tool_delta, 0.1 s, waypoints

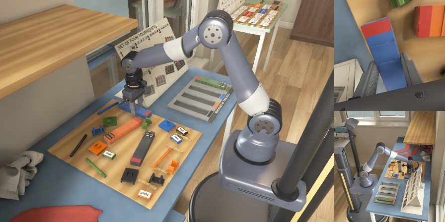R -127 670 849, 0 100 0, -52 0 -85, 38. Base. Camera 698, 0 63 78, 100 0 0

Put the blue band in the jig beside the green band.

R500500491499499500463 B500500500
